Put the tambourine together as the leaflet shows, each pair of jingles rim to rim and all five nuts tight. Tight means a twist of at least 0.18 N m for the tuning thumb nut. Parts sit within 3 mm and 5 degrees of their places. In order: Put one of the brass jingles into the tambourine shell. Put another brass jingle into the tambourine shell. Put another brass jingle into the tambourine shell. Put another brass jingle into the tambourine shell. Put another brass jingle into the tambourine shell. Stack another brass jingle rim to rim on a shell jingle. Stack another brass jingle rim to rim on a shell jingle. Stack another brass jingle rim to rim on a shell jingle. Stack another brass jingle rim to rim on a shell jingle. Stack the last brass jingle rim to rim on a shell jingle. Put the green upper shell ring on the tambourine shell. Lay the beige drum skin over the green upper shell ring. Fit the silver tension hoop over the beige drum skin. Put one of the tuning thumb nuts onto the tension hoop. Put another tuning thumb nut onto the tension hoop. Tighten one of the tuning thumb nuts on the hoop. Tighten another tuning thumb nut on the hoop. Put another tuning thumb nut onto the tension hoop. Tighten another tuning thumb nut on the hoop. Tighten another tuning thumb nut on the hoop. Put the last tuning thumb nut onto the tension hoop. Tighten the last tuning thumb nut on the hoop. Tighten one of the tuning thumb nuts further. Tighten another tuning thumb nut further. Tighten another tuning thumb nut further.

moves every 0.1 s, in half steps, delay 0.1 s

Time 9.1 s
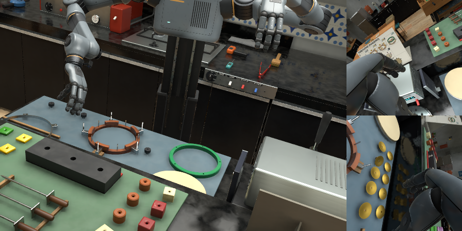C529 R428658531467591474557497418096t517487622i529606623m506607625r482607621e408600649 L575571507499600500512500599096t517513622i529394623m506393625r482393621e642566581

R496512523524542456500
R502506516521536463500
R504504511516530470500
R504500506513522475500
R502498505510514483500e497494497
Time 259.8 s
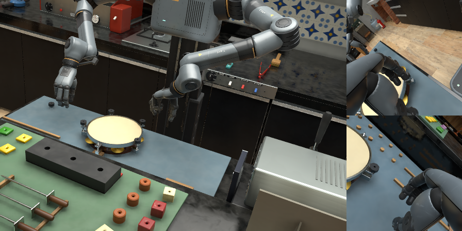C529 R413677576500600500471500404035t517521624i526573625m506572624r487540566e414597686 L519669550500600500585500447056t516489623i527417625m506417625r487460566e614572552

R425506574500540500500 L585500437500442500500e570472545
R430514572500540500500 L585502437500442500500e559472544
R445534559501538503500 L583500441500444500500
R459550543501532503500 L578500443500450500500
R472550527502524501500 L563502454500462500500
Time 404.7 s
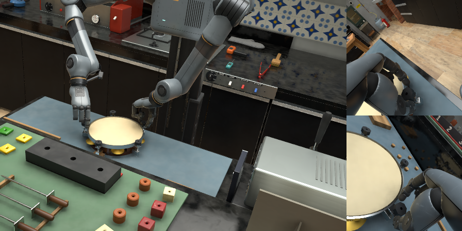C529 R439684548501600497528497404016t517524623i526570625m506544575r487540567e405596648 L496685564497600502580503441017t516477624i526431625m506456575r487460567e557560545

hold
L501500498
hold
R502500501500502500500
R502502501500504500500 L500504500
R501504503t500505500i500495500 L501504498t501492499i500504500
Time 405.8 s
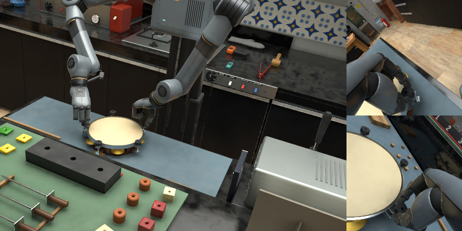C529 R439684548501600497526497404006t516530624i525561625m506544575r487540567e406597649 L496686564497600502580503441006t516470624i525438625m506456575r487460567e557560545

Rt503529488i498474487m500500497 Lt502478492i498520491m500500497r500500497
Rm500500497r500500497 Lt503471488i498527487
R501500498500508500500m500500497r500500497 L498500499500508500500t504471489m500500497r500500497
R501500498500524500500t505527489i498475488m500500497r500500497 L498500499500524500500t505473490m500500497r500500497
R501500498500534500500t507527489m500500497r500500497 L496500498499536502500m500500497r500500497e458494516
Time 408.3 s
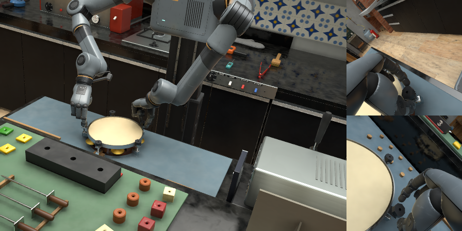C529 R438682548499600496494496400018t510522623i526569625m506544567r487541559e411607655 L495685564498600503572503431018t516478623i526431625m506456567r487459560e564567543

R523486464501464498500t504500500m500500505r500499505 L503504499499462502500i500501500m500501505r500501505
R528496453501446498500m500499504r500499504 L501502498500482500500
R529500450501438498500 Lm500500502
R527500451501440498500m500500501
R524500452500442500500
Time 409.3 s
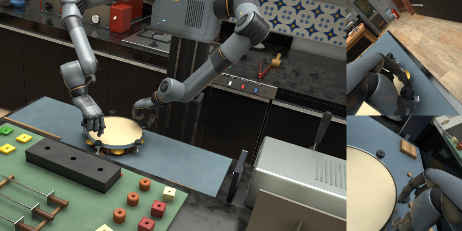C529 R453679525502600498578497437020t516521623i526571625m506544575r487540566e412591616 L496686564497600502588503452017t517477623i526431625m506456575r487460567e576573543

R525508463498462499500 Lt500498500i500503500
R513506480500480500500 Lt500492500i499508500
R504500495500494500500 Lt500489500i499511500
Lt501498500i500502499
Lt501493498i499510496m500500498r500500499
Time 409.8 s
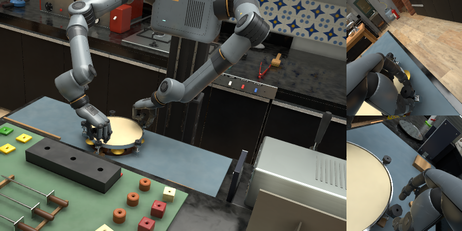C529 R458680517503600499593496463020t516521623i526571625m506544575r487540566e424597604 L496686564497600502588503452010t516472624i525435626m506456575r487460567e576573543

Lt503482493i499520491m500500497r500500497
L500500500500504500500t503474490i498526489m500500497
L500498500500518500500i498524489m500500497r500500497
L500498500500532500500t503474491i498526489m500500497r500500497
R499500502 L497498501500540500500m500500497r500500497
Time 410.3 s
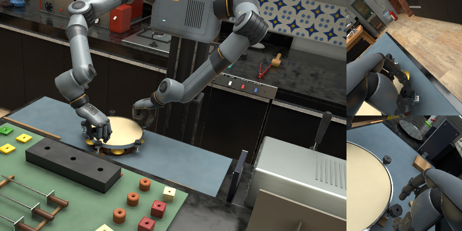C529 R458680517503600499593497463020t516521623i526571625m506544575r487540566e423597604 L496686564497600502585503447008t516471623i525436624m506456571r487460563e574571543

L496498500500542500500m500500497r500500497
L495498498500542500500
L495498498500542500500t503473490i498523490m500500497r500499497
L495498498500542500500e456500511
L494498499500540500500t501473490m500500497e467508509
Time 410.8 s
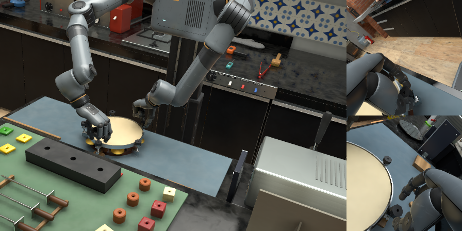C529 R458680517503600499593497463020t516521623i526571625m506544575r487540566e424597604 L496686565498600503559504420008t518471623i525438624m506456567r487459559e559566545

L494500499500524500500m500499498r500499499
L494498499
hold
L494500499500502500500
hold
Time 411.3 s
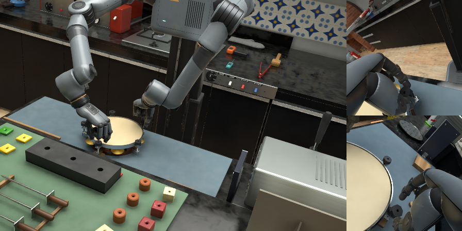C529 R458680517503600499593497463020t516521623i526571625m506544575r487540566e423598604 L496686565499600503544504410008t519471623i525438624m506455564r487458557e555567546

L494498499
hold
R497502501 Lt499473490r500499499
R496502500
hold
hold
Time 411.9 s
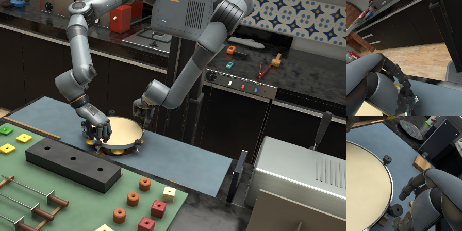C529 R458680517503600499593497463020t516521623i526571625m506544575r487540566e423598604 L496686565499600503544504410008t519471623i525438624m506455564r486457556e554567546

hold
L498500499500500500500
hold
Lt499474490
L496500500
R500504500 L494500499500498500500t499484495i499515495
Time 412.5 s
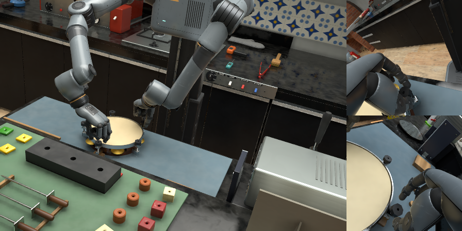C529 R458680517503600499593497463020t516521623i526571625m506544575r487540566e423598604 L497686565499600504544504410007t517470623i525438624m506455564r486457556e555567546

R500512500500506500500t501506499i500495499 L491498500499490502500t501497499i500503499e514508493
R500518500500510500500t500500501i500499500 L491496500499484502500t501501500i500499500e526510490
R500520500500512500500t501503500i500497500 L492496499499480502500t500501500i500499500
R500516500500510500500t501512497i499488497m500500498r500501498 L495496498500476500500t500501500i500498500
Rt500502500i500499500m500500501r500500501 L496496498500470500500t499501500i500498500
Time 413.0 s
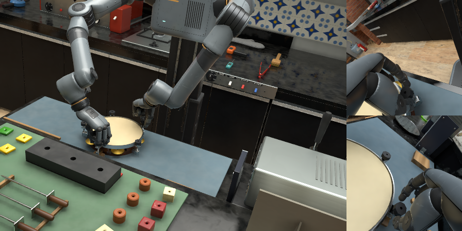C529 R458684517503600499590497456015t517524623i525568624m506544574r487540566e423599605 L496686565498600503555503417012t518473623i525436625m506455564r486457556e559568545

Rt499497501i500504501m500500501r500500501 L499498497499466502500t499502500i500497500
Rt500495501i501505501 L503502499499464502500
R500500500 L503504499500468500500
Rt500499500 Lt500501500m500501504r500501504
L500500500500496500500i500499500m500500506r500503506
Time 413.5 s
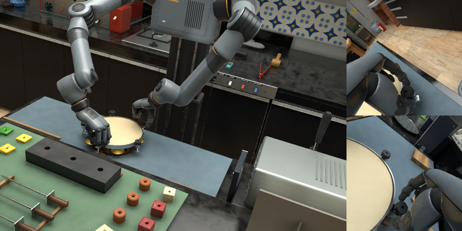C529 R458685517503600498590497456017t517523623i526570625m506544575r487540567e423600605 L496686564498600502577503437015t517476623i525432625m506455565r486457557e570570543

Ri500499500 Lm500500506r500502506
Rt500505500i500496500 Lt500495500i500504500m500501508r500501507
Rt500510500i499491500 Lt500490500i499510500m500501506
Rt500511500i499489500 L502500501t500495499i500504499m500500503
Rt501504499i500495499m500500499r500500499 Lt501487496i499513495m500500498r500500499
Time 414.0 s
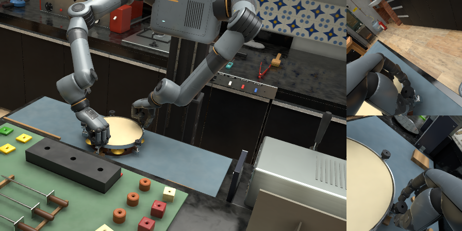C529 R458685517503600498590497456010t517528624i525565625m506544575r487540567e423600605 L496686564498600502578503437010t517472624i525435626m506456575r487460566e570570543

Rt502514495i499486494m500500497r500500497 Lt502477492i498522490m500500497r500500497
Rt503525490i498477489 Lt503474491i498526489m500500497
R500500500500506500500t503526490i498476489m500500497r500500497 L500498500500506500500t504474491i498526489m500500497r500500497
R500498500500520500500t504527490i498474489m500500497r500500497 L499498502500522500500t504474490m500500497r500500497
R500498500500532500500m500500497r500500497 L499500502500534500500m500500497
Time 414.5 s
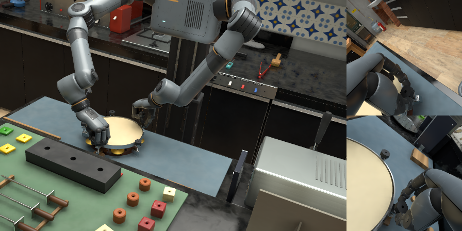C529 R458685517503600499588497452007t515530623i525563624m506544571r487540563e423600605 L496686564498600502575503434008t516470623i525436624m506456570r487460563e570570543

R500500500500536500500m500500497r500500497 L498500504500538500500m500500497r500500497
R498500499500538500500t507527490m500500497r500500497 L498500504500538500500
R496500498499538502500e483474510 L495500502500538500500m500500497r500499497
R496500498499538502500t510527490m500500497r500501498 L493498501500538500500e465506509
R496500498498538499500 L493500501500540500500e477516507
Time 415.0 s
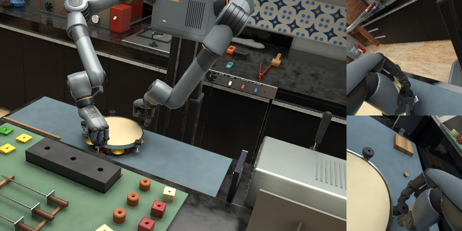C529 R458685518501600498564498423006t509530622i525561624m506544566r487541559e417594610 L497686565498600503545503411007t519471623i525438624m506456565r487459558e557569545

R496500498498532499500t513527490m500500497r500501498 L493500501501532498500t501473490i498523490m500499498r500499499e484518506
R495500498500518500500 L493500501501518498500
R495498498500508500500t517527490m500501499r500501499 L493500501
hold
Rt518527490r500501500
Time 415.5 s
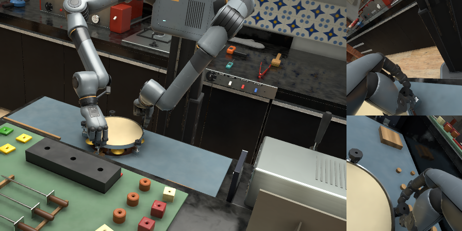C529 R459685518502600497552497415005t507531622i525561624m506545564r487542557e416596613 L497686565500600503531503405008t520471623i525438624m506455564r487458557e555571546

L497500501500500500500
Rt519528489 Lt498473490r500499499
hold
Rt520528489 L496500500
R495500498500500500500t515520494i499483493 L496500500500498500500t499481494i499516494
R493500497500490500500t504506499i499495498 L491500500499490502500t500494499i500505499e515508496
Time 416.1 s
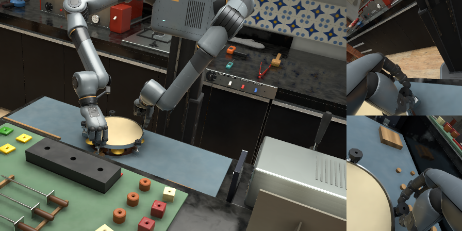C529 R459685518502600497552497415006t508531622i525561624m506545564r486543557e416596613 L497686565500600503531503405007t518470623i525438624m506455564r486457556e556571546

R493500497500482500500t499500500i500501500 L489500500499480502500t501501500i500499500e532512492
R491500496500476500500t500499500 L492498499501472503500t500501500i500499500e535508491
R493498497502474501500t500498500i500501500 L494498499502470501500t500501500i500498500
R495494496502478501500t500498500i500501500 L494496499500478500500t500501500i500498500
R496490500500486500500t502493500i501505500m500499502r500499502 L496490500500488500500t499506499i500493500m500501502r500501502
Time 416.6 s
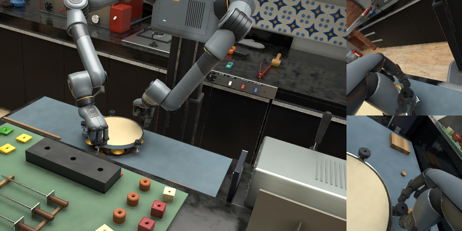C529 R458684517502600497567496425009t507529622i525564625m506545564r486543557e417592608 L496686565499600503549504413012t519474624i525436624m506455564r486457556e562572544

R497484503t506492501i501509500m500499506r500499505 L497482501500494500500t498506499i501492500m500500506r500501505
R502478505500498500500t506497501i500506500m500500506r500498506 L501478498499494502500t498503499i500496500m500500506r500501505
R506478516500494500500t505498501i500504500m500500506r500499505 L502480490499484502500t499501500m500500506r500501505
R507484534500488500500t504499500i500499500m500500505r500499505e482482516 L504484477500470500500m500501505r500501505
R506492555502478501500t503499500m500499504 L502492472500456500500m500501504r500501504
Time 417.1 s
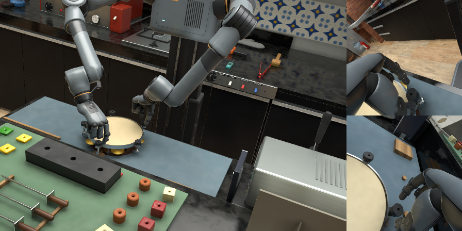C529 R458680518502600497572496431019t513522623i526572625m506544570r487541563e416590610 L495681564498600503558503419020t518479623i526429624m506456570r487458562e566569543

R508498576503468499500 L501496470500444500500m500500503r500501503
R507500591501460498500r500500501 L500498471502440501500t499499500
R509498598501458498500m500500501 L500500471499440502500
R510498601501456498500e479488543 L500500471499440502500
R510500601501456498500 L500500471499440502500
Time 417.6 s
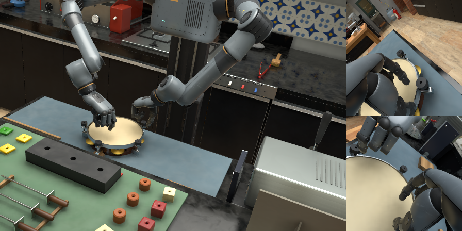C529 R460679542503600498591497460019t516521623i526571625m506543575r487540566e408587623 L495680554497600501593503463019t517478623i526429624m506456575r487460566e583572543

R510502601503456499500 L501500470500440500500
R509502596503456499500 L501500468500440500500
R508500589503460499500 L501500470497440501500
R508502580503466499500e491488525 L500500471497440501500
R506508560501476498500e493488515 L500500471499440502500
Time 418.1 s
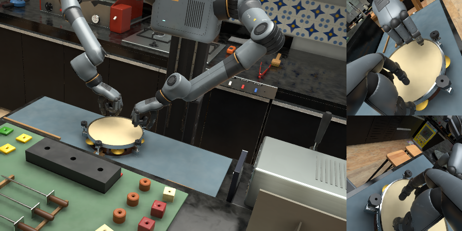C529 R462679566503600499600497495019t516521623i526571625m506543575r487540566e404584631 L495680547497600500599503514019t517478623i526429624m506456575r487460566e593580545

R504510541500484500500e496496509 L499500469499440502500e510536511
R503506519 L499500469498440499500
L496500470498440499500
L495500472499440502500
L498500471497440501500e476530505
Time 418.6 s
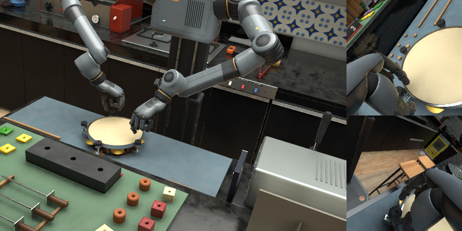C529 R463681575503600499600497508019t516521623i526571625m506543575r487540566e403583634 L495680538498600499575503566019t517478623i526429624m506456575r487460566e595590548

L500502471498440499500
L497502472498442499500
L497508472498450499500
L495508476498464499500
L498506486500482500500
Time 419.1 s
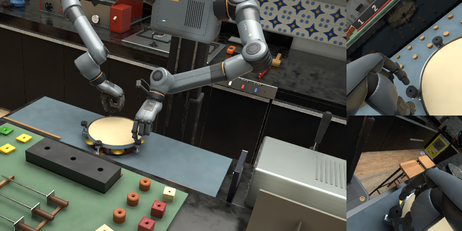C529 R463681575503600500600497508019t516521623i526571625m506543575r487540566e403583634 L495681530499600497530503595019t517478623i526429624m506456575r487460566e588599550

L500500496499494502500
hold
hold
hold
hold
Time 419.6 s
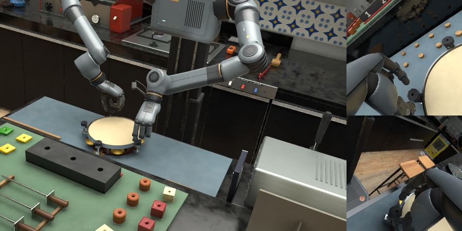C529 R463681575503600500600497508019t516521623i526571625m506543575r487540566e403583634 L495682528499600497521503598019t517478623i526429624m506456575r487460566e586600550

R500500500
R502500501
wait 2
R500500500i500501500 L500502500t500501501i500499501
R498508499t501502500i500499500 L497510501500496500500t500499500i500501500e489502500
R496518500t501510498i499491498m500500498r500500499 L497518501500490500500t501490498i499510498m500500498r500500499
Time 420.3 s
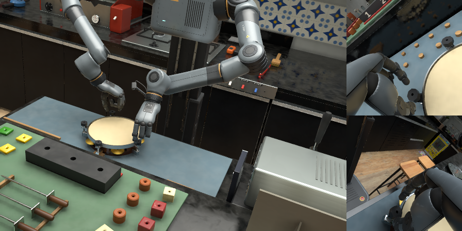C529 R463681575503600500600497508019t516521623i526571625m506543575r487540566e403583634 L495682528499600497521503598020t517479623i526429625m506456575r487460566e586600550

R496520500t501501500i500499500m500501500r500500501 L497518501500488500500t501497500i500503500m500501500r500500501
R496516500t501508499i500493499m500500498r500500499 L497518501500490500500t501491499i500508499m500500498r500500499
Rt501514497i499488497m500500497r500500497 Lt501485496i499513496m500500497r500500497
R500502500t502524493i498478492 Lt502476492i498522491m500500497
Rt502522492i498479491m500500497r500500497 Lm500500497r500500497
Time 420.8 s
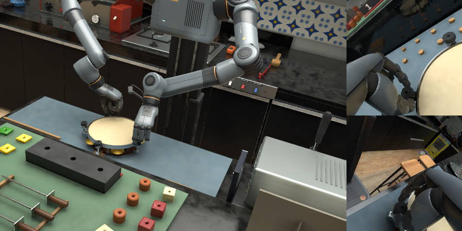C529 R462685575503600500600497508009t517529623i525565624m506544573r487540565e404586633 L494686528499600497513503599010t517472623i525436624m506456572r487460565e582603551

R501500498500502500500t503524492i498477491m500500497r500500497 L503502499500502500500t503476492i498523491m500500497r500500497
R501500498500520500500m500500497 L501502498500520500500t503476492m500500497
R501500498500540500500m500500497r500500497 L502500496501540498500m500500497r500500497
R501500498500546500500m500500497 L504502495501548498500i498522491m500500497e527468488
R499502497500548500500t506523492m500500497r500501497 L505502494500548500500m500500497r500499497
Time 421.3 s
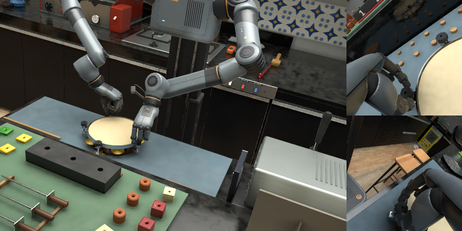C529 R462685576503600500600497492007t514530622i525563624m506544568r487540561e403584636 L494686529499600497528503596008t517471623i525437624m506456568r487460560e585601551

R500502496500550500500 L503502493500550500500
R500500496500546500500t510523492m500501498r500501498 L503502493500546500500m500499498
R501500494500528500500 L506502492500530500500t499476491r500499499
hold
Rt511523492r500501499
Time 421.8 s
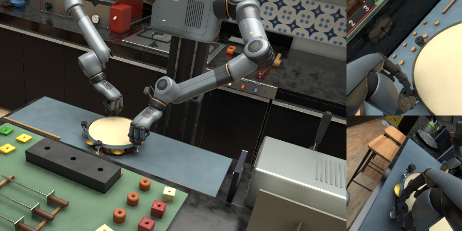C529 R462685576503600499589497455006t512531622i525563624m506545564r487542557e402581643 L494686529498600497563503578008t521471623i525437624m506455564r487458557e590595549

L503502493
R502500496
Rt511524491
Lt496476492r500499500
hold
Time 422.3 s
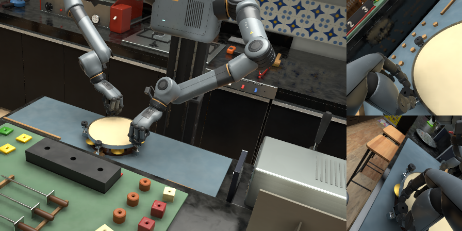C529 R462685576503600498589496454007t512530622i525563624m506545564r486542556e402581643 L494686529498600498563503578008t521471623i525437624m506455564r487458557e590595549

R501500498t512524492
hold
hold
hold
R501500498500500500500t511523492i498479491 L505502494500500500500t498477492i499520492
R500502496500492500500t506511497i499490497 L505502494500490500500t498489497i499510497
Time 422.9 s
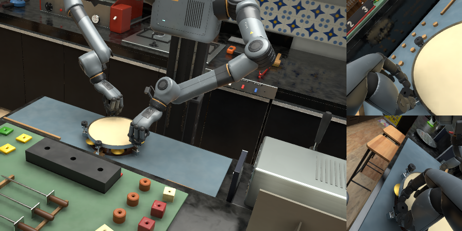C529 R462685576503600498589496455007t513530623i525563624m506545564r486542556e402581643 L494686529498600498563503578009t519471623i525437624m506455564r486457557e591595549

R498502495500484500500t500499500i500500501 L507502494498480499500t500501500i500500501
R498498495500482500500i500501500 L507502494498474499500i500499500
R500498496500478500500t500498500i500501500 L504502495500472500500t500502500i500499499
R500502496500464500500t500498500i500501499 L503498497500478500500t499502500i500499499
R502502496500452500500t500497500i500502500 L503492499500486500500t499503500i500498500
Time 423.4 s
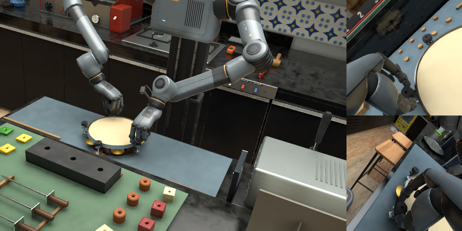C529 R462684575503600499595496468010t514528623i525566625m506545564r486542556e402582640 L494686528498600497547503588012t520474623i525435624m506455564r486457557e589598550

R501500498500466500500 L500484500t498506500i500494501m500501504r500502504e498490495
Ri500501500 L500476500500498500500t498504500m500500506r500502506e500480491
R499500502t501498500m500499504r500499504 L504464502t498507500i501491500m500500506r500502506e508478493
Rt502498500m500499507r500498506 L509458504t499511500i501488500m500500506r500501505
Rt502498501m500499507r500498506 L529452509501506498500m500501505r500500504
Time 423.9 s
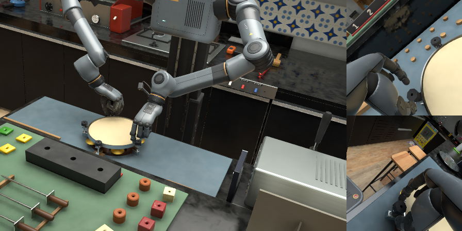C529 R462685575504600499600496491014t514525623i525568624m506544565r487542557e403584637 L495681528498600497541503591022t518480623i526428625m506456569r487459562e590596549

Rm500500505r500499505 L555454509501510498500r500500503
L577464510501516498500m500500502
Ri500500501 L588474513503520499500e590446519
L592480515503522499500e591444528
Rt501500500m500500501 L592482515503524499500e590444538
